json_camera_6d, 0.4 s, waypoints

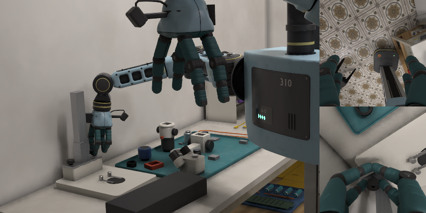R -200 143 1717, -8 98 16, 38 18 -91, 0, tips 18 -7 127, 19 4 126, -19 18 131, -19 -17 131. L 42 -26 782, 5 98 21, -47 -16 87, 112, tips 19 66 131, 19 -66 131, -19 -66 131, -19 66 131. Base. Camera 567, -5 -98 -20
{"right": {"position": [-0.200, 0.143, 1.717], "rotation": [0.922, 0.014, 0.386, 0.377, 0.179, -0.909], "gripper": 0.000, "thumb": [0.018, -0.007, 0.127], "index": [0.019, 0.004, 0.126], "middle": [-0.019, 0.018, 0.131], "ring": [-0.019, -0.017, 0.131]}, "left": {"position": [0.042, -0.026, 0.782], "rotation": [-0.882, 0.141, -0.449, -0.468, -0.158, 0.870], "gripper": 0.112, "thumb": [0.019, 0.066, 0.131], "index": [0.019, -0.066, 0.131], "middle": [-0.019, -0.066, 0.131], "ring": [-0.019, 0.066, 0.131]}, "base": [0.000, 0.000, 0.000]}

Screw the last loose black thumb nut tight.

{"right": {"position": [-0.198, 0.144, 1.712], "rotation": [0.989, 0.068, 0.130, 0.114, 0.200, -0.973], "gripper": 0.000, "thumb": [0.019, -0.005, 0.127], "index": [0.019, 0.001, 0.124], "middle": [-0.019, -0.001, 0.124], "ring": [-0.019, 0.001, 0.123]}, "left": {"position": [0.042, -0.026, 0.782], "rotation": [-0.882, 0.142, -0.449, -0.468, -0.158, 0.870], "gripper": 0.112, "thumb": [0.019, 0.066, 0.131], "index": [0.019, -0.066, 0.131], "middle": [-0.019, -0.066, 0.131], "ring": [-0.019, 0.066, 0.131]}, "base": [0.000, 0.000, 0.000]}
